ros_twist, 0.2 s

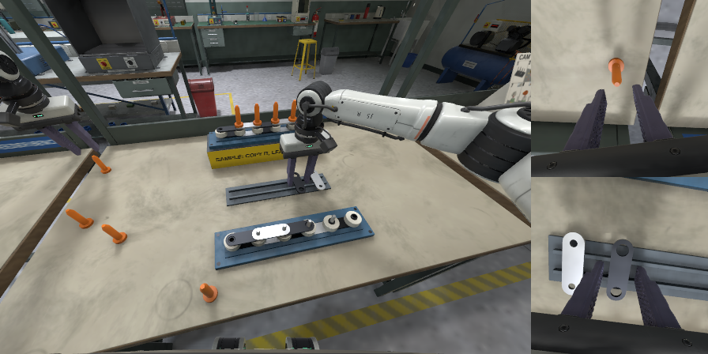R 538 -105 30, 0 0 -100, -20 98 0, 45. L 610 580 101, 23 11 -97, -43 90 0, 38. Base. Camera 150 0 450, 69 0 -72, 0 -100 0

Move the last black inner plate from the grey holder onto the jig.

right_twist: {linear: {x: 0.000, y: 0.000, z: -0.006}, angular: {x: 0.00, y: 0.00, z: 0.00}}
right_gripper: {position: 0.045}
left_twist: {linear: {x: 0.000, y: 0.000, z: 0.000}, angular: {x: 0.00, y: 0.00, z: 0.00}}
left_gripper: {position: 0.038}
cmd_vel: {linear: {x: 0.000, y: 0.000}, angular: {z: 0.00}}
